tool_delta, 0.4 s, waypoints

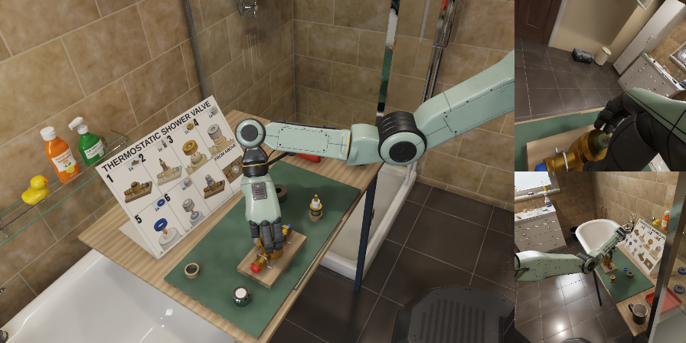R -31 771 651, 0 100 0, 10 0 -100, 54, tips 19 19 149, 31 92 150, 8 92 150, -14 49 73. Camera 1691, -6 65 76, 100 9 0

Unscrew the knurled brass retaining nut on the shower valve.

R500500500500500521498t500501500i500499500m500501500r500500506
